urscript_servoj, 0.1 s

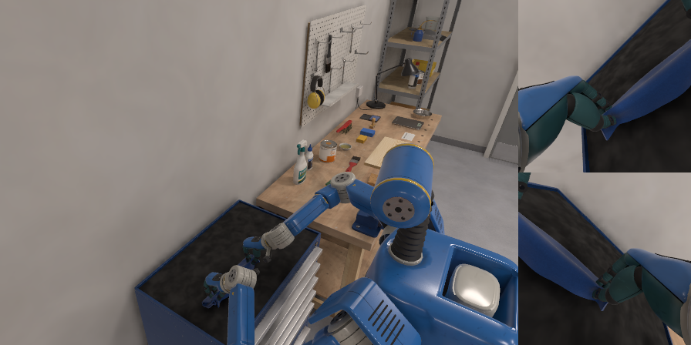R joints 63 51 -81 110 -155 69 -90, 588 -108 1011, 12 0 -99, 99 -2 12, 6, tips 15 30 125, 21 50 125, 4 53 125. L joints 32 33 -41 108 12 -78 54, 592 101 1011, 12 0 -99, -99 2 -12, 7, tips 15 -33 125, 22 -53 126, 4 -56 125. Torso joints 770. Base. Camera 18 738 2059, 45 -72 -53, -84 -54 2
servoj([1.0913, 0.8898, -1.4075, 1.9168, -2.6971, 1.1978, -1.5777]) # right
rq_move(239) # right
set_thumb([0.015, 0.030, 0.125]) # right
set_index([0.021, 0.050, 0.125]) # right
set_middle([0.004, 0.053, 0.125]) # right
servoj([0.5574, 0.5820, -0.7183, 1.8812, 0.2148, -1.3624, 0.9394]) # left
rq_move(237) # left
set_thumb([0.015, -0.033, 0.125]) # left
set_index([0.022, -0.053, 0.126]) # left
set_middle([0.004, -0.056, 0.125]) # left
set_torso([0.770])
set_base([0.000, 0.000, 0.0000])

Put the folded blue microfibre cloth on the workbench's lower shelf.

servoj([1.1393, 0.9167, -1.3806, 1.9396, -2.6265, 1.2171, -1.6099]) # right
rq_move(254) # right
set_thumb([0.016, 0.047, 0.121]) # right
set_index([0.020, 0.044, 0.123]) # right
set_middle([0.004, 0.049, 0.123]) # right
servoj([0.6046, 0.5884, -0.6861, 1.9031, 0.2644, -1.4215, 0.9200]) # left
rq_move(255) # left
set_thumb([0.016, -0.047, 0.121]) # left
set_index([0.020, -0.043, 0.122]) # left
set_middle([0.004, -0.052, 0.124]) # left
set_base([0.000, 0.000, 0.0001])
